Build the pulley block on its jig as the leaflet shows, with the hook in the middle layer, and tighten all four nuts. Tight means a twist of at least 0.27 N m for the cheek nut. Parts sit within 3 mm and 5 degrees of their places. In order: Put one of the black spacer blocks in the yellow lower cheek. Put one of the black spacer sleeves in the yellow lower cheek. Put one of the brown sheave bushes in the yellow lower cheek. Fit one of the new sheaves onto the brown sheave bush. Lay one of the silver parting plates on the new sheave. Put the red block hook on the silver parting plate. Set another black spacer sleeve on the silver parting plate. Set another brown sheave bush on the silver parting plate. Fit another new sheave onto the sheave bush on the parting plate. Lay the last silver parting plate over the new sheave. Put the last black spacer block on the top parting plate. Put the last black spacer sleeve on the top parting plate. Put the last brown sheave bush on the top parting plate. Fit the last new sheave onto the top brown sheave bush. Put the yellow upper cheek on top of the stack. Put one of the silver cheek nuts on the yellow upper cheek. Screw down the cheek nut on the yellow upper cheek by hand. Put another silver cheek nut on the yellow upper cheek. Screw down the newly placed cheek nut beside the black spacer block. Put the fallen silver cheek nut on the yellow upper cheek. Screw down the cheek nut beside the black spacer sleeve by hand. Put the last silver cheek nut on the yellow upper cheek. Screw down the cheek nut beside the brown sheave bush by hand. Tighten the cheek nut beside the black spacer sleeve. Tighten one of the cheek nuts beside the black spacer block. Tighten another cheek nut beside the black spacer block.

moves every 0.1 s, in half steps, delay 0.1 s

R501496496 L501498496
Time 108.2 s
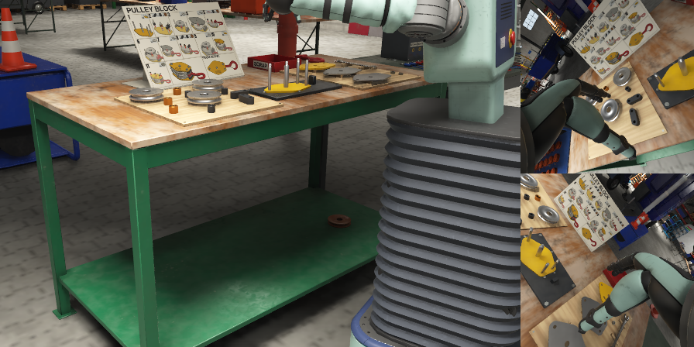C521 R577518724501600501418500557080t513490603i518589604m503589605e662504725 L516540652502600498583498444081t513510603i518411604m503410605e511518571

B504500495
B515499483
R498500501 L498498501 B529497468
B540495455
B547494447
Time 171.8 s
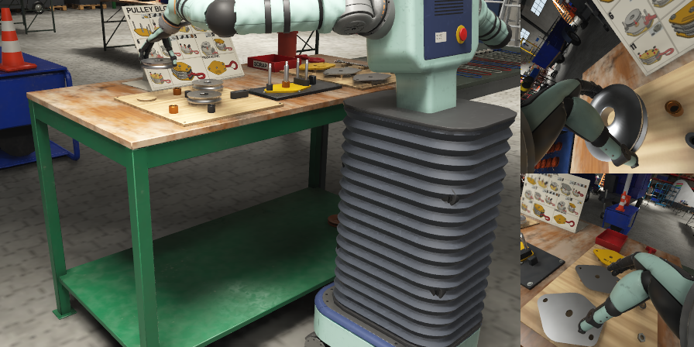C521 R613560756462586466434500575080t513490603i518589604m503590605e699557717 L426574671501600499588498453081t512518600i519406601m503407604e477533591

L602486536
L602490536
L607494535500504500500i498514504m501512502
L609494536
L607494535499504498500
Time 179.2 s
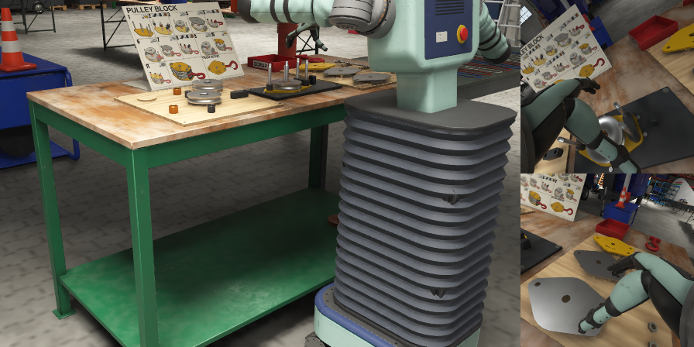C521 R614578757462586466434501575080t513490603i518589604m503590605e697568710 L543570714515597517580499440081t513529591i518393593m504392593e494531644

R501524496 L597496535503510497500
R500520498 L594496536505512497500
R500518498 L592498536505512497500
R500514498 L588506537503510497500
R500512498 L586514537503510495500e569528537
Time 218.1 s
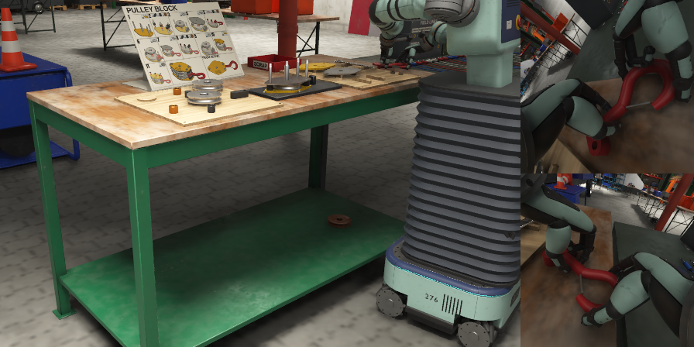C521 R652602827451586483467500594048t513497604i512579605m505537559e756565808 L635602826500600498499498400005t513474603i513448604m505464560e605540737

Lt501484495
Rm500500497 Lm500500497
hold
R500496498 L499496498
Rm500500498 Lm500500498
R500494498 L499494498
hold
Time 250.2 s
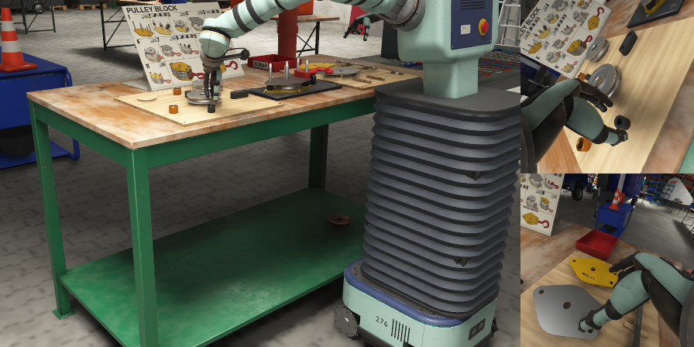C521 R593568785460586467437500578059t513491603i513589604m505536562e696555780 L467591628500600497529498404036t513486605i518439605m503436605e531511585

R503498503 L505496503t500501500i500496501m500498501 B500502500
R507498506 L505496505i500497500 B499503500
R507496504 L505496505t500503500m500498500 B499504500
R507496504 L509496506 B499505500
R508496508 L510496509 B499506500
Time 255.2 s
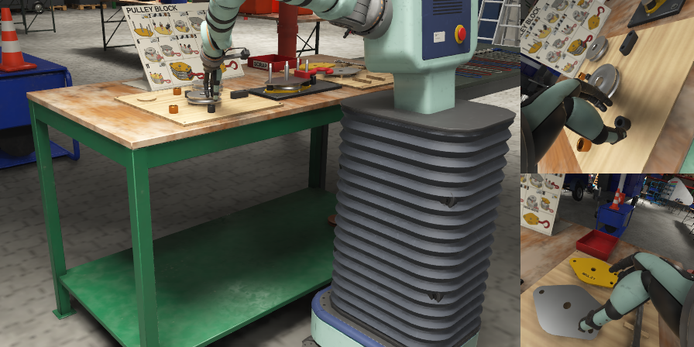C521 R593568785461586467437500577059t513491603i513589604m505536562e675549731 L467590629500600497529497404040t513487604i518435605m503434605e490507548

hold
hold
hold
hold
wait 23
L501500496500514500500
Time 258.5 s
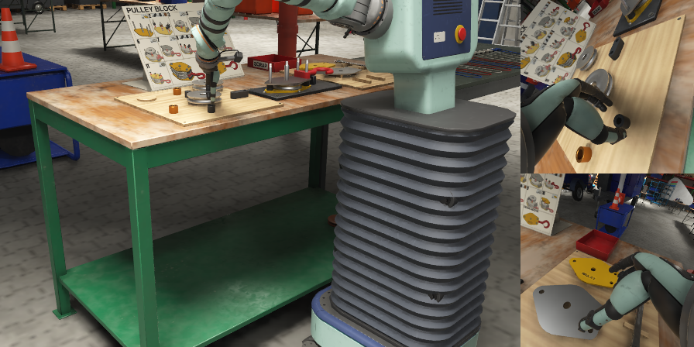C521 R593568785460586467437500577059t513491603i513589604m505536562e675549731 L466592628499600497508497400040t513487604i518435605m503434605e489507550

L500502498502530499500
L502502499500532498500
L500504500500532500500
L500508500500528500500
L500516500500518500500
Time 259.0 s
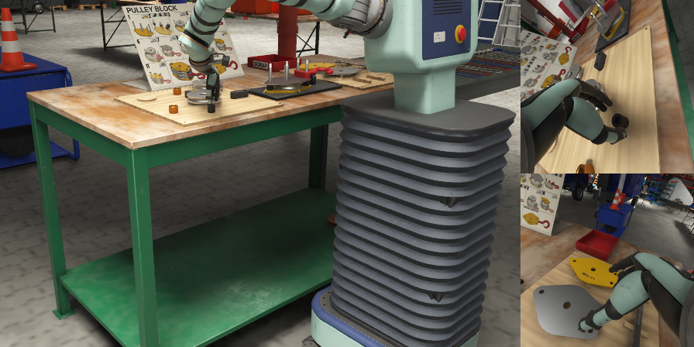C521 R593568785460586467437500577059t513491603i513589604m505536562e675549731 L465593628499600498478498402040t513487604i518435605m503434605e486508554

L502524499
L501516496
hold
hold
hold
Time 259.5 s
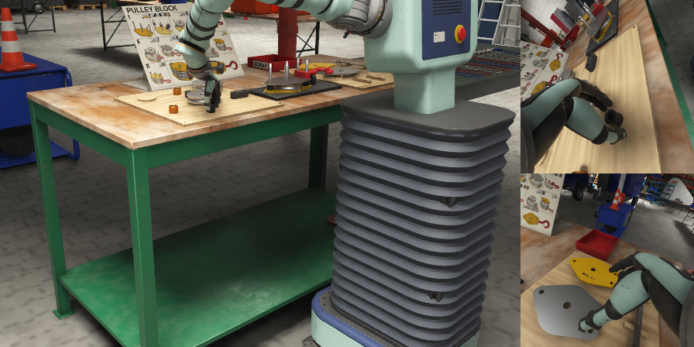C521 R593568785460586467437500577059t513491603i513589604m505536562e675549731 L465598628499600498470498405040t513487604i518435605m503434605e484509557

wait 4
L500498498
hold
Lt500498500i500502500m500502500
Lt500492500i500507500m500507500
Lt500488500i500512500m500512500
Lt500488500i500512500m500512500
Lt500499500i500501500m500501500
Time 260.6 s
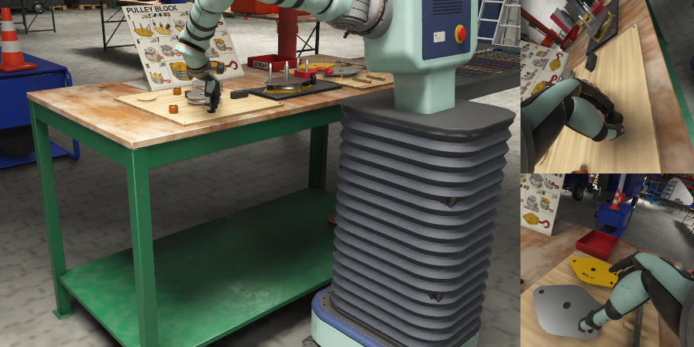C521 R593568785460586467437500577059t513491603i513589604m505536562e675549731 L465598628499600498470498404024t513479604i518443606m503442605e484509557

Lt500495499i500504499m500501499
Lt501490497i500506498m500502499
Lt501486496i499510497m500505498
hold
L500494498m500504499
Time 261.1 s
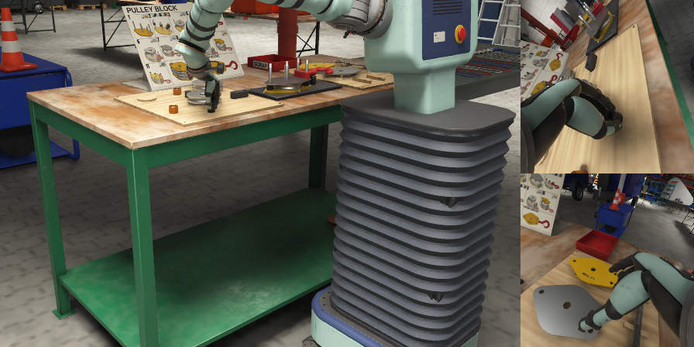C521 R593568785460586467437500577059t513491603i513589604m505536562e675549731 L465598628499600498470498404015t513474604i517446605m503446604e484509557

hold
L502492500
L504492501
L502480499
L502464499
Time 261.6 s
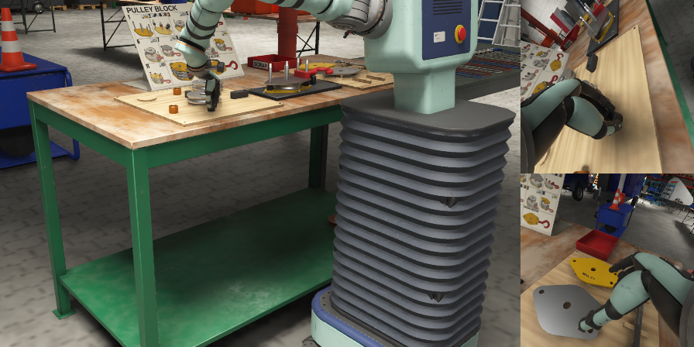C521 R593568785461586467437500577059t513491603i513589604m505536562e675549731 L465596628499600498471498404015t513474604i517446605m503446605e485509556

L505440505502498500500
L509422512502496500500
L521418525500492500500
L531420542498490500500
L542434559500488500500
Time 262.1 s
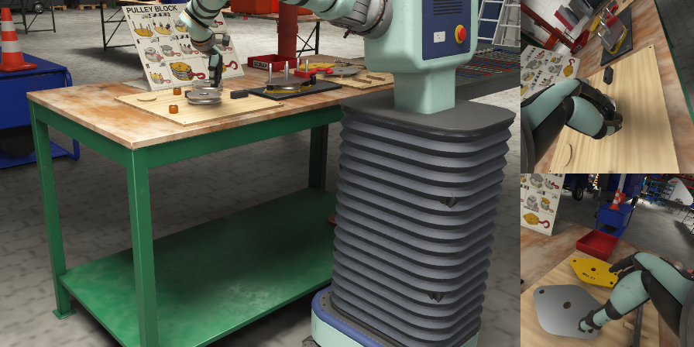C521 R593568785460586467437500577059t513491603i513589604m505536562e675549731 L469576634499600498476498403015t513474604i517446605m503446605e489505551

L550450569500486498500
L554466576500484498500e477488544
L555480581502484500500e474482560
L558490584502484500500e472478576
L558494584502484499500
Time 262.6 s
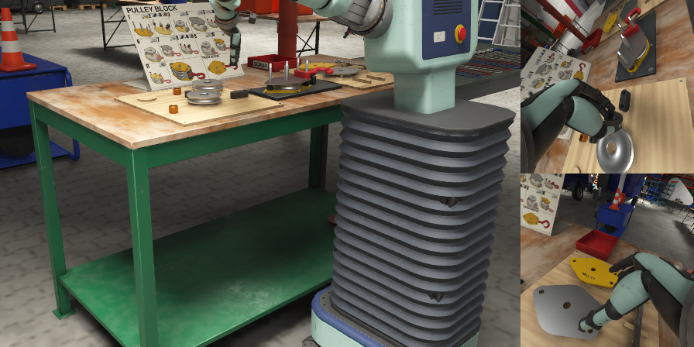C521 R593568785461586467437500577059t513491603i513589604m505536562e675549731 L482569653499600498489498401015t513474604i517446605m503446605e485502560

L560496584502484499500
L561498582500486498500
L559496580500486500500
L559496580502486500500
L556498577502488500500
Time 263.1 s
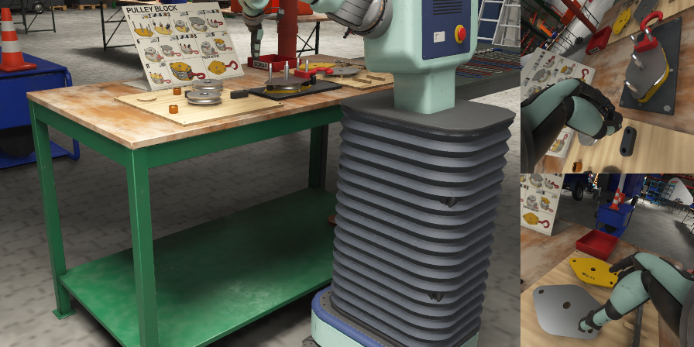C521 R593568785461586467437500577059t513491603i513589604m505536562e675549731 L499568676499600497502497400015t513474604i517446605m503446605e479497585

L549504571502488500500
L537510554t500490497
L521518532
L509514512
Lt500493498i500506498m501503499
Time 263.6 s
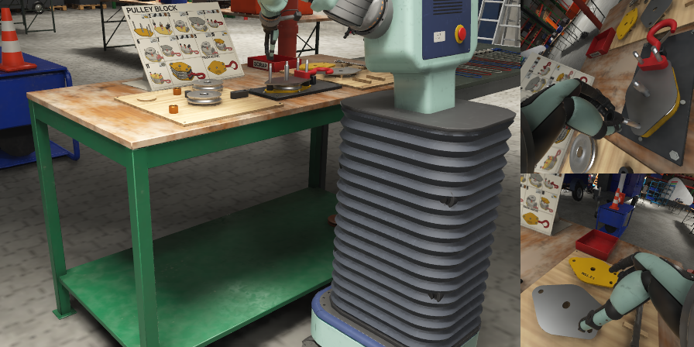C521 R593568785460586467437500577059t513491603i513589604m505536562e675549731 L509572692499600498509498400015t512474604i517446605m503446605e481497608

L500500498t500494499
L500498498i500506499
Lt500493498i500505499m500502499
hold
hold
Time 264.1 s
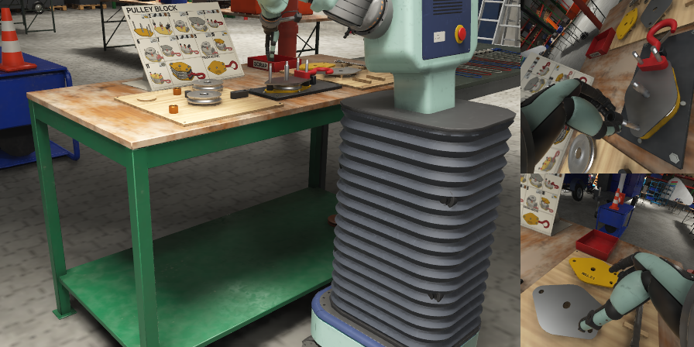C521 R593568785460586467437500577059t513491603i513589604m505536562e675549731 L509572692500600498509498400016t512475604i518447605m504446605e481497608

L499500496
L499504496500498502500e504496509
L500506498e502498509
L502508499
L500510498
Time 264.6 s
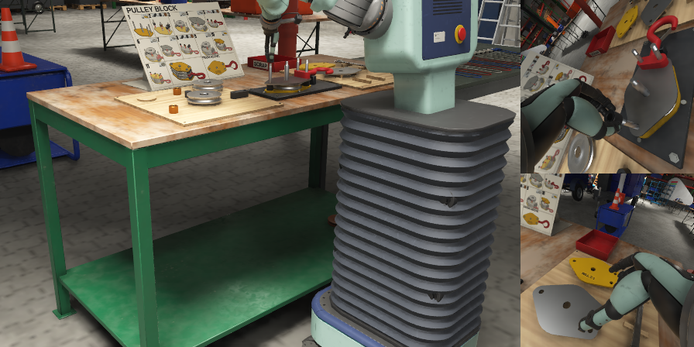C521 R593568785460586467437500577059t513491603i513589604m505536562e675549731 L509573692499600498510498401016t512475604i518447605m503446605e481497609

L501508496
L501506496t502492498
L499506496
L499508496
L501508496
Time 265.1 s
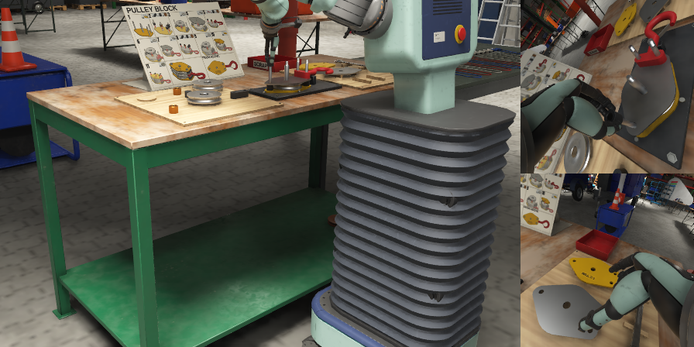C521 R593568785460586467437500577059t513491603i513589604m505536562e675549731 L509576692499600498510498401016t512475604i518447605m503446605e481499610

L500508498
L499508498
hold
L501500496
hold
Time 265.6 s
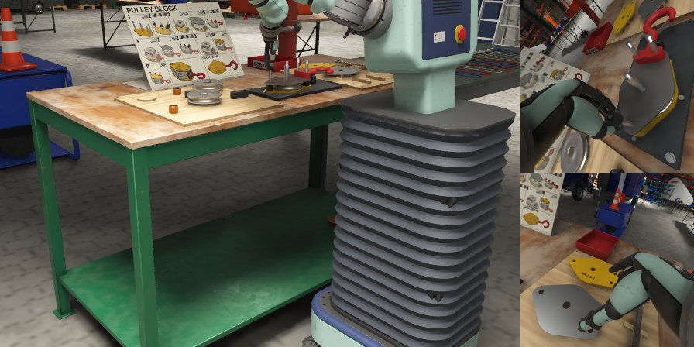C521 R593568785460586467437500577059t513491603i513589604m505536562e675549731 L509579692499600498510498401016t513475604i518447605m503446605e480501610

hold
hold
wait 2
L499496496
hold
L499498496
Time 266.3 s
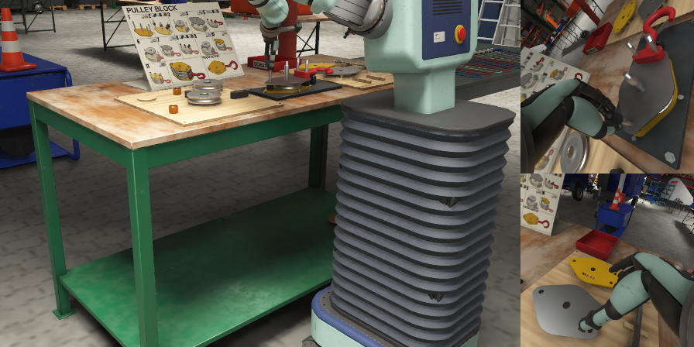C521 R593568785460586467437500577059t513491603i513589604m505536562e675549731 L509579692499600498510498401016t513475604i518447605m503446605e480501610

hold
hold
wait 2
L499512496
L499526496
L499534498i500507498m500503499
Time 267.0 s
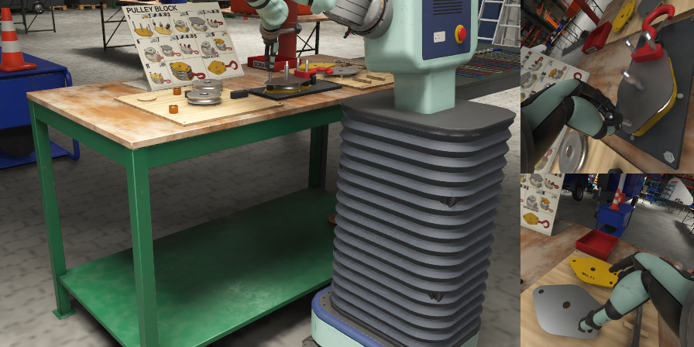C521 R593568785460586467437500577059t513491603i513589604m505536562e675549731 L509581692499600498510498400016t513475604i518446605m503446605e480502610

L499536498t500491498i500508498m500504499
L499530498t501489497i499509497
L500522498
L501510496m500505498
L501502496t500488497
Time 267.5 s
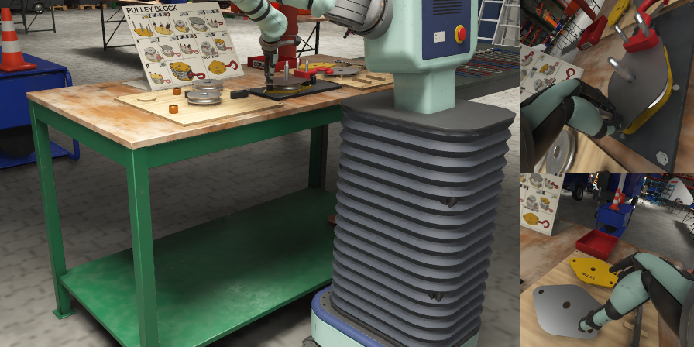C521 R593568785460586467437500577059t513491603i513589604m505536562e675549731 L509589692499600498510498401015t513475604i518447605m503447605e478509613

hold
hold
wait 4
L499496498t500492498i500506499m500503499
L499494498t500498500i500501500m500501500
L499490496t500501500i500499500m500499500
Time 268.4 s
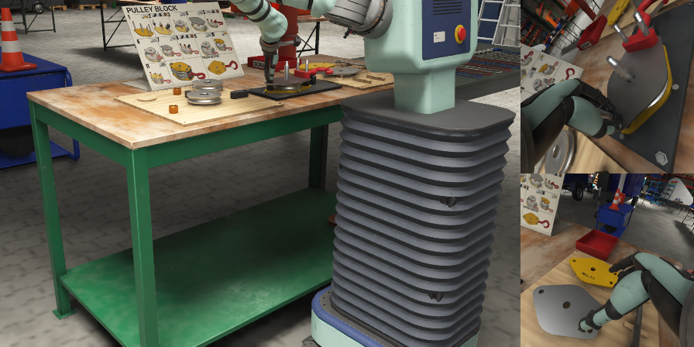C521 R593568785460586467437500577059t513491603i513589604m505536562e675549731 L509589692499600498510498401015t513475604i518447605m503447605e478509613

L499484496t500501500i500499500m500498500
L499466496t500502500i500498500m500498500
L497444493t500502500i500498500m500497500e511458490
L487428485t500507500i500493500m500493500
L471422473t500512500i500488500m500488500
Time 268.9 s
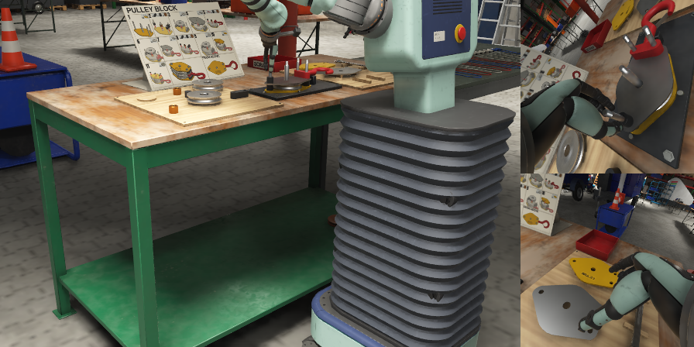C521 R593568785460586467437500577059t513491603i513589604m505536562e675549731 L508580691499600498510498400021t513478605i518444605m503444605e479503611

L450444451i500490500
L431468435
L422486428
L422496430
L426500429
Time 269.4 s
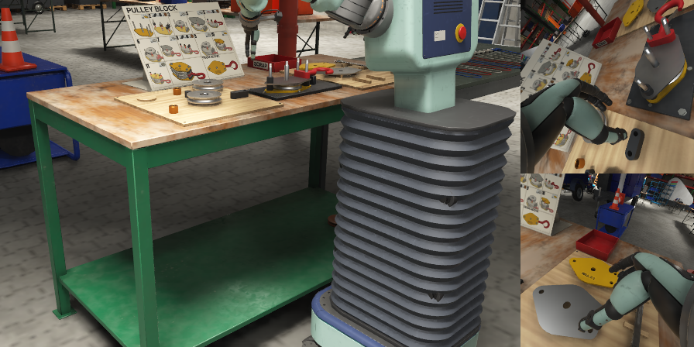C521 R593568785460586467437500577059t513491603i513589604m505536562e675549731 L491570677499600498510499400043t513489605i518433606m503432605e479497589

L427502425
L423502424
L421500424m501500501
L419498424
L418498427m501500500
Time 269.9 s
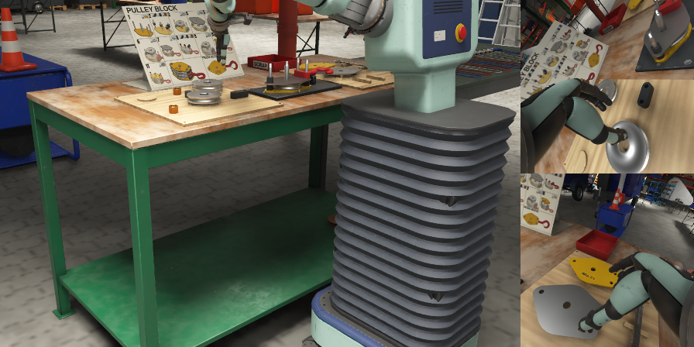C521 R593568785460586467437500577059t513491603i513589604m505536562e675549731 L470571657499600498510498401044t513489605i518433606m503432605e482501568

L420502428
L423506426500500500500
L427512427
L428518430
L429530434498500500500
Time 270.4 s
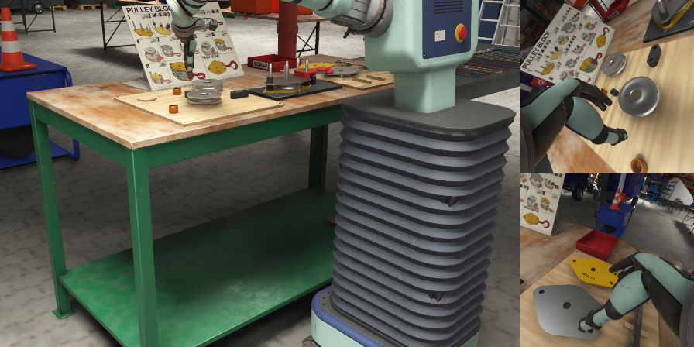C521 R593568785460586467437500577059t513491603i513589604m505536562e675549731 L446574635500600499510499400044t513489605i518433606m504432605e485505556

L434540439
L452546458
L475546476e487512522
L491528488
hold
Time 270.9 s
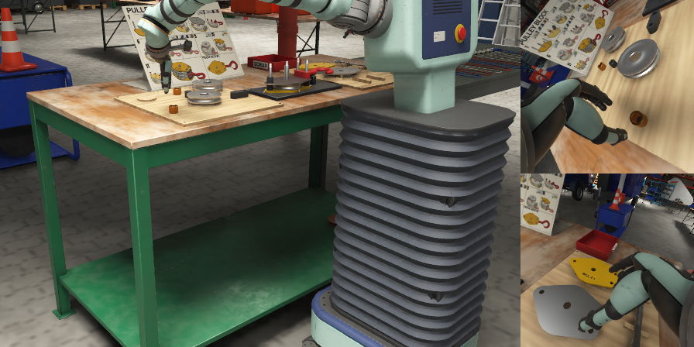C521 R593568785461586467437500577059t513491603i513589604m505536562e675549731 L435585626500600498510498400044t513489605i518433606m504432605e483508559

L502496499
hold
hold
hold
L502498500
L503498503
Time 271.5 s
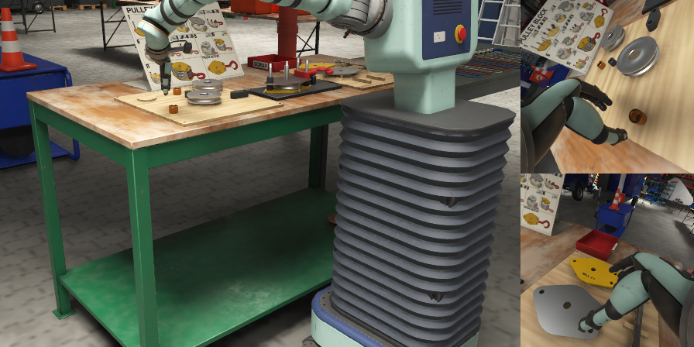C521 R593568785460586467437500577059t513491603i513589604m505536562e675549731 L434585625500600498510498401044t513489605i518433606m504432605e483508560

hold
L502496499
hold
hold
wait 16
Le499514494
